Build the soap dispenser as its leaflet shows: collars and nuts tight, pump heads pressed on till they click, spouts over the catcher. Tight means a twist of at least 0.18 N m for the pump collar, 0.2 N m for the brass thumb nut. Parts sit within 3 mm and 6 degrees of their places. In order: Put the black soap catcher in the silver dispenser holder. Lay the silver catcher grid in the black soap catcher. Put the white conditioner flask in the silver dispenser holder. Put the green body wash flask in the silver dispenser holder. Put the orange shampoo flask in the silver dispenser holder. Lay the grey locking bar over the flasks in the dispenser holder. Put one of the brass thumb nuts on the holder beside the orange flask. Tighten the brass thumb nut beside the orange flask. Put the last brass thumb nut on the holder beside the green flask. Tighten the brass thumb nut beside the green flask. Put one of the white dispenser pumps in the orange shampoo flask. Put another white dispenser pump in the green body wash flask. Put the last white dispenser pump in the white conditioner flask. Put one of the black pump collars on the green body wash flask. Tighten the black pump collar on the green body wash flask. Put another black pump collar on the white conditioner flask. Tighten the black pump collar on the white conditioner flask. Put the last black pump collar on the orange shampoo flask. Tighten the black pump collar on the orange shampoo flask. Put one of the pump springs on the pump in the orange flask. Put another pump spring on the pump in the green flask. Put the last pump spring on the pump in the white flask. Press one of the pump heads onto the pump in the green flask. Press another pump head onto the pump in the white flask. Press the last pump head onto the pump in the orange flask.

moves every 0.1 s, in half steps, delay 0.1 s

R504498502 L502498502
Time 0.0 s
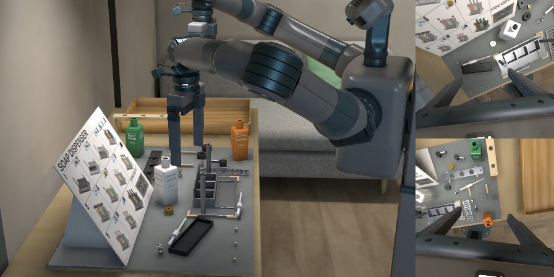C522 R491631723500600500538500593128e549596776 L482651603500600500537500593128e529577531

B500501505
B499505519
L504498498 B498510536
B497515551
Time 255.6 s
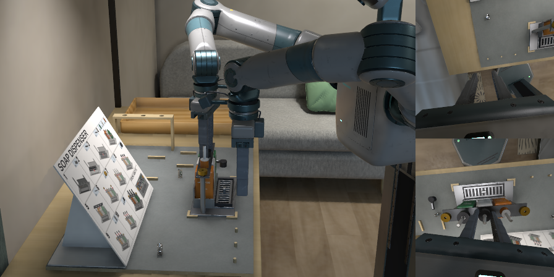C522 R494670649500600500471500404033e495585732 L515653556500600500507500600040e575561500

hold
R500498502500504500514 L486508505500500500503
R500498502500504500512 L467520510500500500497
L437538520
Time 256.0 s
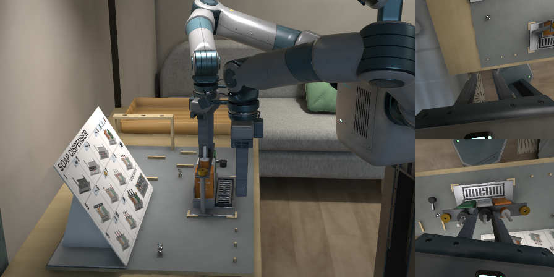C522 R494670649500600500469500405047e495585732 L514653556500600500507500600042e574561500

R500496500 L416552528e415528548
R502476500500500500500 L400560531
R502450500500496500500 L392564534498500502495
R504416502500484500500 L390564534
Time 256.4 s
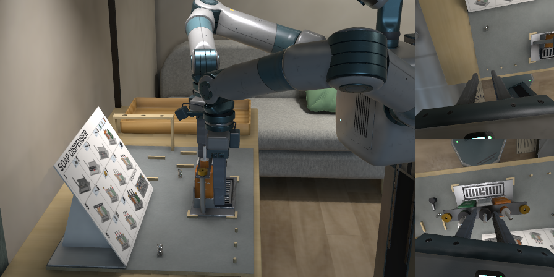C522 R493668649500600500468500405045e495584732 L500662560501600500507499600032e563565506

R505398508500470500500 L390566536
R504406534500456500500 L390566534500500502500e411562570
R505430566500446500500 L390566534500500502496
R503466602500440500500e547516597 L394566532
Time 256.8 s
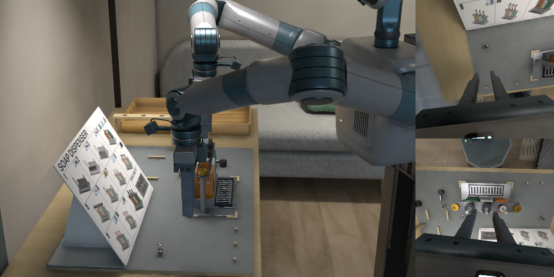C522 R494654651500600500485499401045e498578735 L482673566501600500507500600028e547574516

R503496626500438500500e556536616 L404564531
R504518640502440500500e565552624 L429560523
R504530642502442500505e571562621 L455550513
R506538642502444500500e578566615 L478534506
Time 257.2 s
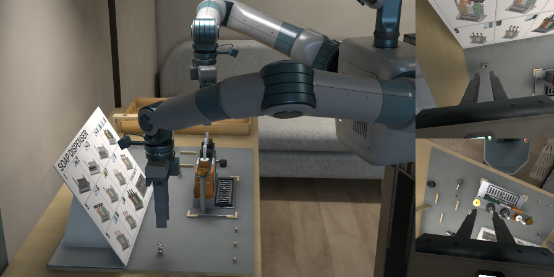C522 R493653672500600499520499402045e507583753 L467683570501600500507500600028e536584527

R506538640502446500497
R506540640502446500500
R504540640502446500500
R504540642502446500500 L502498498
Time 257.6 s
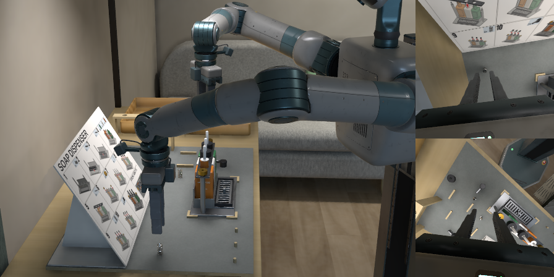C522 R494659695500600499549499413046e522594773 L465686571500600500507500600028e534588529

R502538642502446500500
R504540640502446500500
R504544636502446500505
R503552632502444500500
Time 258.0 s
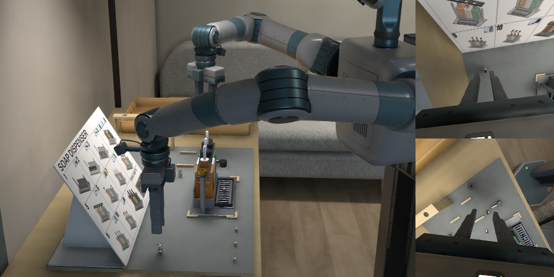C522 R493666718500600499573499431046e539605787 L465686571500600500507500600028e534588529

R503562622502444500497
R502574590500446502500
R502582556500454502500
R502580526502466502500
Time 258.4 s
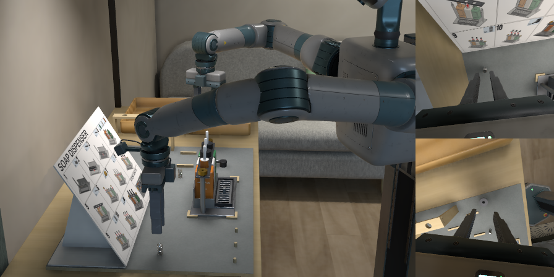C522 R493677737501600499590499457048e555613794 L465686571500600500507500600028e534588529

R501568510
R502544502
R504522500500496500500
hold
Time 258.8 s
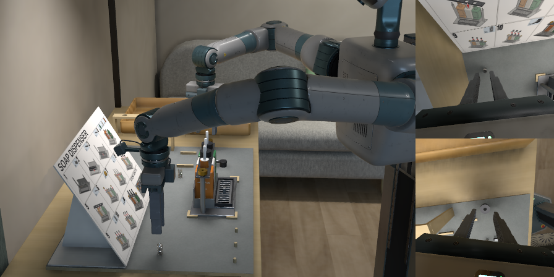C522 R493688739500600500594500467048e557614795 L465686571500600500507500600028e534588529

hold
R502498498
hold
hold
R502496498
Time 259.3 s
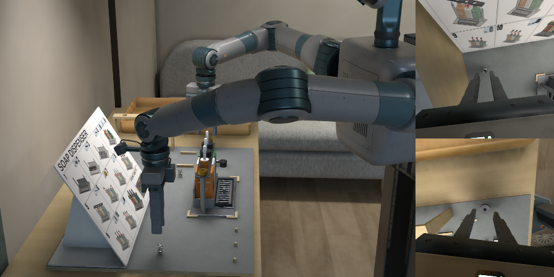C522 R493689739501600500595499468048e557614795 L465686571500600500507500600028e534588529

R502496496
hold
hold
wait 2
R504510498
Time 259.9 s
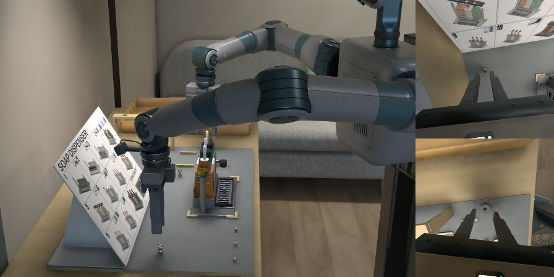C522 R493689738501600500595499468048e556614795 L465686571500600500507500600028e534588529

R504526498
R504550498500502502500
R502566500
R504568500
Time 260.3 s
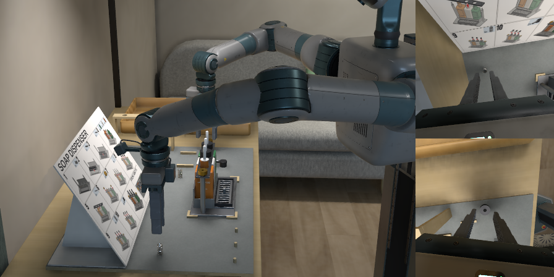C522 R493694738500600500595500468048e556614795 L465686571500600500507500600028e534588529

R502556500
R502534498
hold
hold
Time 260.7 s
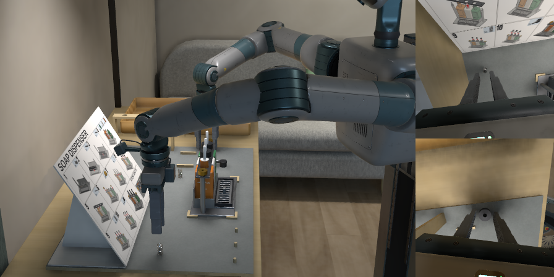C522 R493703738500600500595500467048e555615794 L465686571500600500507500600028e534588529

hold
R504498500500500500460
R502498500500500500460
R502498500500500500468
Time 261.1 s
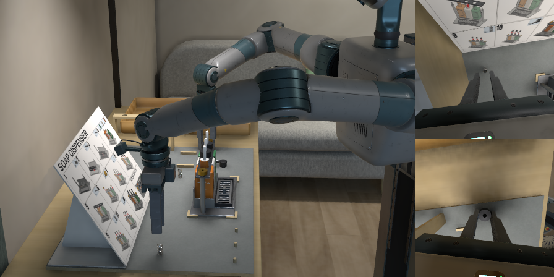C522 R493703738500600500595500467032e555615794 L465686571500600500507500600028e534588529

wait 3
R504476500502498500500
R504452500502492500500
R504420498500470500500
R504400496500446500500
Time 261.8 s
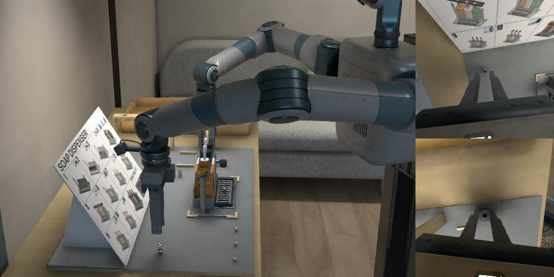C522 R493699739500600500595500470032e556614795 L465686571500600500507500600028e534588529

R503396480500426500500
R501404462500418500500
R500418438500414498500
R501430422500412498500
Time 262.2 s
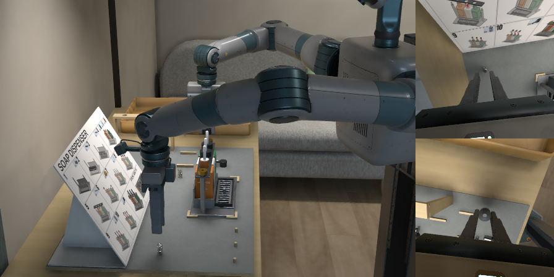C522 R494685736499600500600501503032e556613795 L465686571500600500507500600028e534588529

R502440408502412500500
R501446402500412500500
R503450396500412500500e413466454
R500452392500412500500e408464448
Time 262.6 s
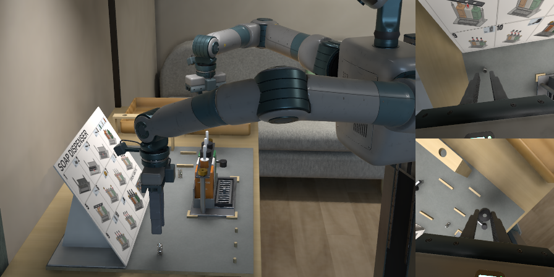C522 R493675723500600500586500551032e545610790 L465686571500600500507500600028e534588529

R502454388500412500500e406458440
R500454386500414500500
R500454386500414500500
R500454386498412498500
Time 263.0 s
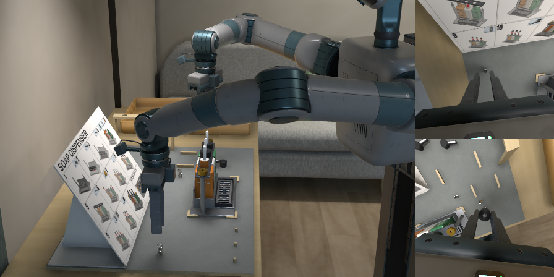C522 R493666703500600501546500589032e526602778 L465686571500600500507500600028e534588529

R502456386498412500500
R502456384498412500500e415460410
R502454384500412500500e419456407
R502452384500412500500
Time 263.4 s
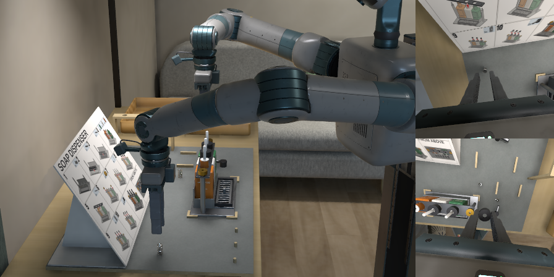C522 R493659684500600500498500600032e512596764 L465686571500600500507500600028e534588529

R502454386500414500500
R500456386500414500500
R500456388498412500500
R500454390498412500500e446474394
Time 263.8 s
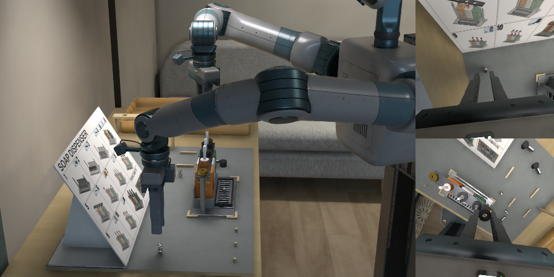C522 R492653668500600500456500590032e504591751 L465686571500600500507500600028e534588529

R502454390498412500500e452472391
R502456388500414500500e456472389
R502460388500414500500
R502466392500418500500
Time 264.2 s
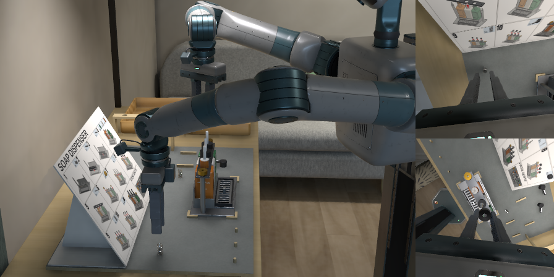C522 R492646650501600500418500557032e495586734 L465686571500600500507500600028e534588529

R502480412498432500500
R503494436498450502500
R503502464498470502500
R503502484
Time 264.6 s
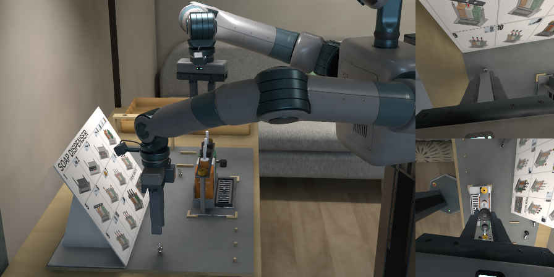C522 R492642633500600500402500518032e490585717 L465686570500600500507500600028e534588529

hold
hold
hold
hold
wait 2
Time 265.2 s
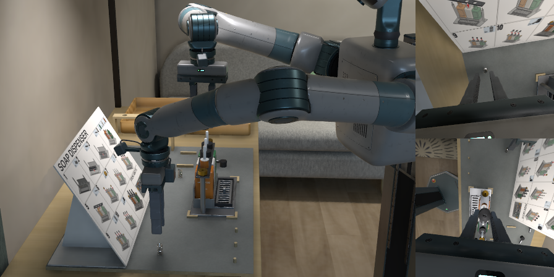C522 R492642632500600500401500514032e490586716 L465686570500600500507500600028e534588529

R504498502
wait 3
R505526508
R507552516e497530516
R507576516e495540516
